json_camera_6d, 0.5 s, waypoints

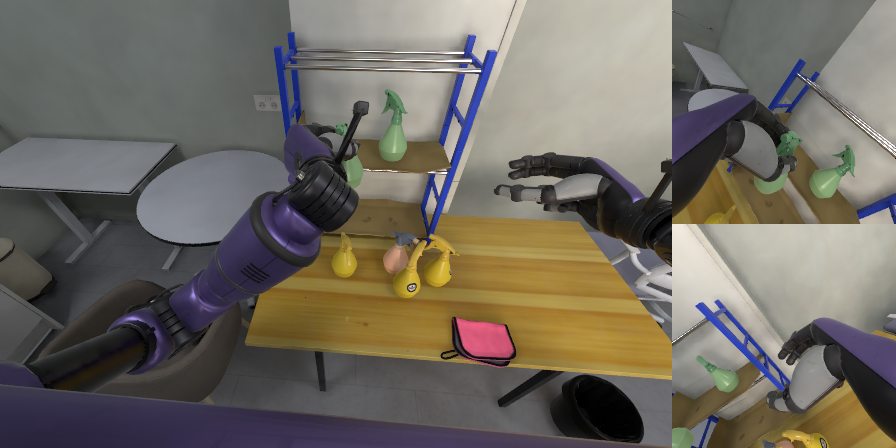R 445 -112 703, -71 -14 69, 64 -54 55, 85, tips 26 26 218, 41 138 220, 11 138 219, -17 70 115, -38 69 104. L 17 -210 722, 52 -29 80, 83 39 -40, 24, tips 26 -54 217, 41 -101 219, 11 -105 218, -18 -74 98, -39 -73 89. Camera 1596, 0 -71 -70
{"right": {"position": [0.445, -0.112, 0.703], "rotation": [-0.294, -0.831, -0.473, 0.641, -0.538, 0.547], "gripper": 0.085, "thumb": [0.026, 0.026, 0.218], "index": [0.041, 0.138, 0.220], "middle": [0.011, 0.138, 0.219], "ring": [-0.017, 0.070, 0.115], "little": [-0.038, 0.069, 0.104]}, "left": {"position": [0.017, -0.210, 0.722], "rotation": [0.197, -0.874, -0.445, 0.829, 0.390, -0.400], "gripper": 0.024, "thumb": [0.026, -0.054, 0.217], "index": [0.041, -0.101, 0.219], "middle": [0.011, -0.105, 0.218], "ring": [-0.018, -0.074, 0.098], "little": [-0.039, -0.073, 0.089]}}

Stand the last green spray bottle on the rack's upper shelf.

{"right": {"position": [0.445, -0.112, 0.704], "rotation": [-0.294, -0.831, -0.472, 0.641, -0.538, 0.548], "gripper": 0.085, "thumb": [0.026, 0.026, 0.218], "index": [0.041, 0.138, 0.220], "middle": [0.011, 0.138, 0.219], "ring": [-0.017, 0.070, 0.116], "little": [-0.037, 0.069, 0.104]}, "left": {"position": [0.001, -0.239, 0.712], "rotation": [0.195, -0.872, -0.449, 0.833, 0.389, -0.393], "gripper": 0.009, "thumb": [0.028, -0.073, 0.211], "index": [0.039, -0.091, 0.215], "middle": [0.011, -0.097, 0.215], "ring": [-0.018, -0.075, 0.097], "little": [-0.038, -0.072, 0.089]}}
